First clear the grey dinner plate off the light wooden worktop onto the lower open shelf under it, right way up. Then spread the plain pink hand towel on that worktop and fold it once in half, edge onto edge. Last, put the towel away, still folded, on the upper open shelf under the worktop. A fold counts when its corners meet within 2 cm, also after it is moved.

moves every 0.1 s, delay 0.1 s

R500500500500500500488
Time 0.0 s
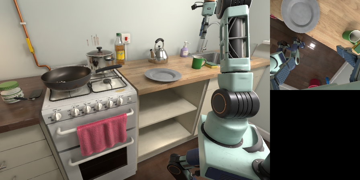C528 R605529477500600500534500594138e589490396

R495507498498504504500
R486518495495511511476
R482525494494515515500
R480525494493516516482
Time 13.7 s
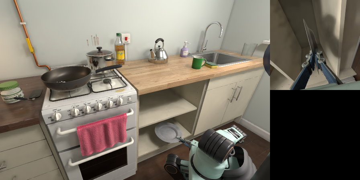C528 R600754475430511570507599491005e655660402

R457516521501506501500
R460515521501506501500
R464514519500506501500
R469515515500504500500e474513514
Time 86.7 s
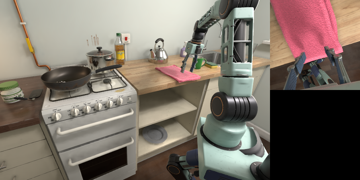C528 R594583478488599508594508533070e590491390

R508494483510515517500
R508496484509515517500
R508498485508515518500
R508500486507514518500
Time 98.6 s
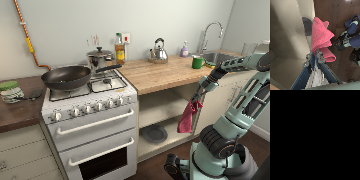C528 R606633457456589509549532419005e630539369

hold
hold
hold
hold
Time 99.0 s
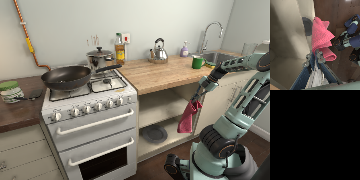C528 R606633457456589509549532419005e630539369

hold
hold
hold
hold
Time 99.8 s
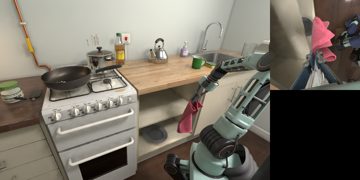C528 R606633457456589509549532419005e630539369

hold
hold
hold
hold
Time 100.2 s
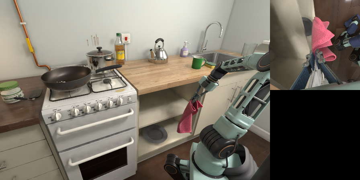C528 R606633457456589509549532419005e630539369

hold
hold
R497521507503500501500
R494542513506500502500
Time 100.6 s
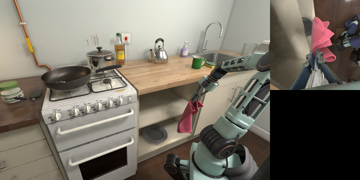C528 R606633457456589509549532419005e630539369

R493550515506500503500e528522516
R494549515507500503500e529525517
R494550515507500503500e527527519
R493547515507500502500e524528520
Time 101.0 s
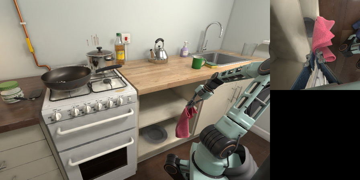C528 R603653463452587515548540422005e641548376

R492544518507500502500
R491540520507501503500
R490534525507501503500
R488527529506500502500
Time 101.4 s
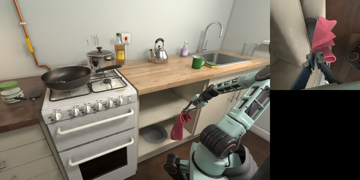C528 R599673471449583523546549426005e651562386

R485520532506500502500
R484515535507501503500
R484511536507501503500
R485507535506500502500
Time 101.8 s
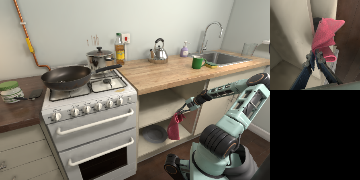C528 R593683485446578530544557430005e653574398

R484504535506500502500
R484503535506500503500
R485501533506501503500e498523516
R485500533506501502500e497523516
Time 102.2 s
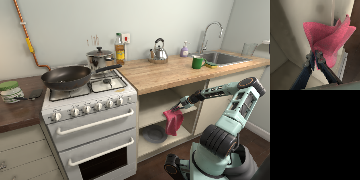C528 R585686500443574535542564435005e651583407

R485500533506500502500e494520516
R485501534506500503500
R485501534506501503500
R486500533506501503500
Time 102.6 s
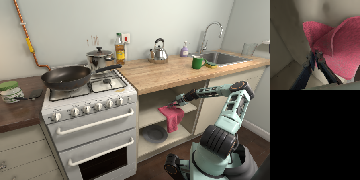C528 R578687515440569541540570440005e648593415

R485500533506501502500
R485501533506500502500
R485501533506500503500
R486501533506501503500
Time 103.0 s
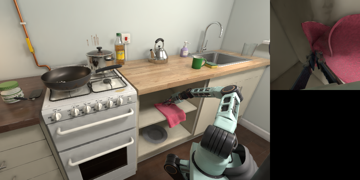C528 R571687529438564546537575446005e642602423

R485501534506501502500
R485500533505501502500
R485500533505501503500
R487501531506501503500
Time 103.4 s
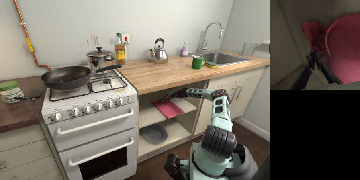C528 R565687544436558550535580452005e632613430

R492501518
R497501506
R500499501
hold
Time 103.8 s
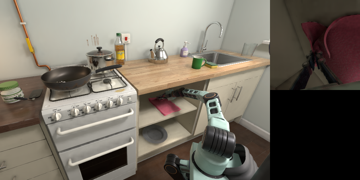C528 R561688552435554554532583455005e625620434

hold
hold
R500498500500500500513
R500496500500500500530
R500496499
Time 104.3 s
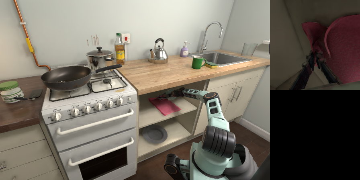C528 R561687552435554554532583455010e625620434

R500496501
R501496511
R502497521
R502498523
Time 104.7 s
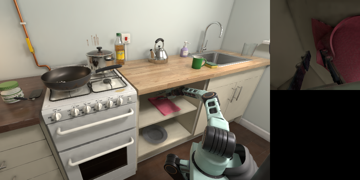C528 R561685556435554554532583455035e623619435

R502497522
R502490513504500502500
R503479503508500504500
R507471494508503506500
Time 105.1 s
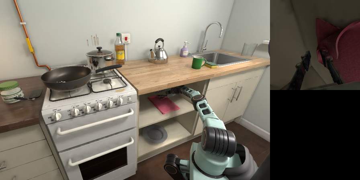C528 R561682562433550555531586459035e609627439

R505473483505505509504e559484478
R505479476498508514500e554490475
R505489472490511517504
R503497471485513519500
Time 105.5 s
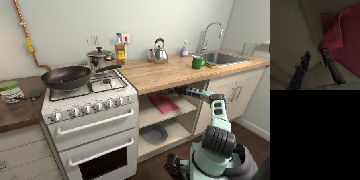C528 R564672555433539563512590457041e632620431

R504500470483514520503
R504501471483513520500
R504501471483512520500
R504501471483513520500
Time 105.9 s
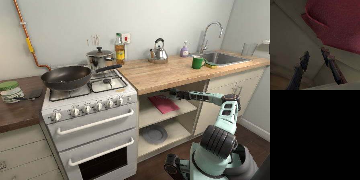C528 R566672542436536568475574437045e646615421

R504500471483513519505
R505500471482513519500
R505500472482513519500
R503501479488509514500
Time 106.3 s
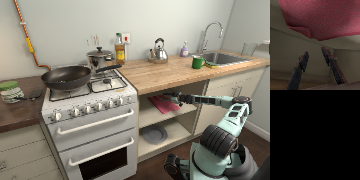C528 R568672529440537571443543430050e656614412

R501501491495504506500
hold
R499499500500499500500
hold
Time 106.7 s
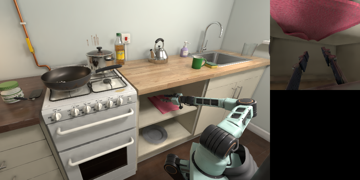C528 R569672525442538572435532431050e659614408

R500500501500500500484
R501505502499504503500
R503512504496510507468
R504516505495514509500
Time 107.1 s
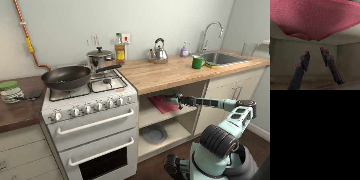C528 R569674525444537574431528433035e659616408

R504516505495515509478
R505516506495514509500
R504517507495513509489
R503518510496510507500
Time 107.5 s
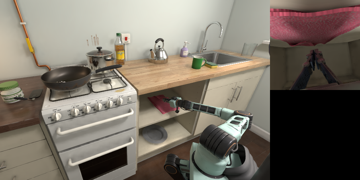C528 R571681528455537581416513448001e659634406

R503519513498506504500
R505515517499503501500
R504509520
R504504522
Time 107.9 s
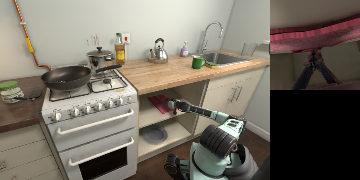C528 R572688534460538584411507455000e655644407

R504501523
R504498524
R504497524
R505498523
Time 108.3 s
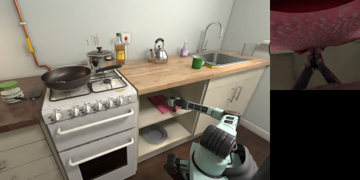C528 R574688545460538584411507455000e650640414

R505499523
R504499524
R504499524
R504499524
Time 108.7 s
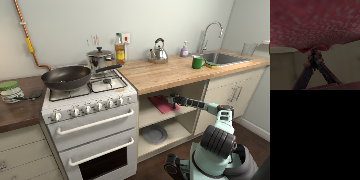C528 R576688555460538584411507455000e643634421

R504499523500500501500
R504494519
R503488513
R501481503
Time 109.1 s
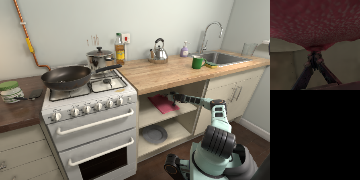C528 R578686565460537584411506455000e635629428

R502476492500501499514
R507475478499500500500
R512481464499499501529
R517485455499499501500
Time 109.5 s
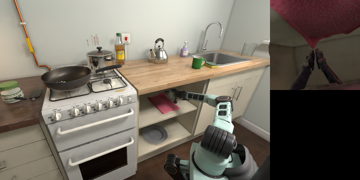C528 R580676559460538584411506455013e640621426

R519487450498498501528
R519488450498497501500
R519489450498497501533
R519489450498496500500
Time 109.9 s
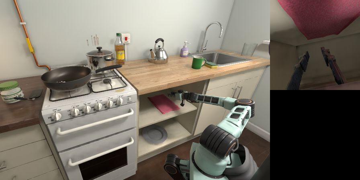C528 R588670537458539582412504453052e658616409

R519489450497496500531
R519490450497496500500
R520490449497496500536
R520490449497496500500
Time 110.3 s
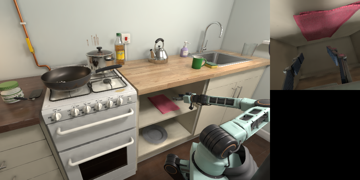C528 R597665515454542579414502449092e669605391

R519489450497496500500
R514492463498497500500
R506497483
R501501497
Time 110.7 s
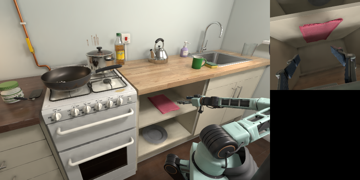C528 R605660498452544576416501446110e673592373

hold
hold
hold
R486507503499499500480
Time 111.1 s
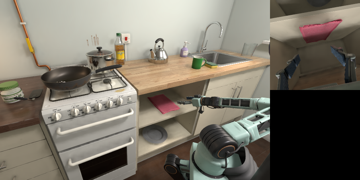C528 R605661497451544575416500446110e673591373

R471513505499500500460
R465517506499500499500
R467516505499500499460
R467516505499500499461
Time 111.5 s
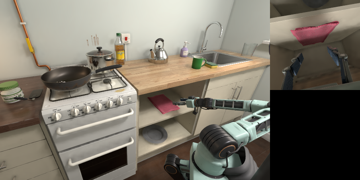C528 R593667499451545574417500445082e673599379

R467515505499500499460
R467515506498500499470e493520524
R467516506498501499466e491520525
R469516505e490521524
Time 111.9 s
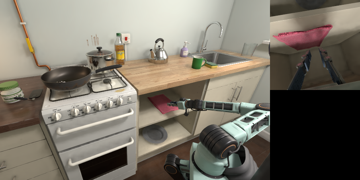C528 R578674501452548573417500445025e670610389

R470516505499500500483e489522523
R475516505
R480517504
R488514504500500499500
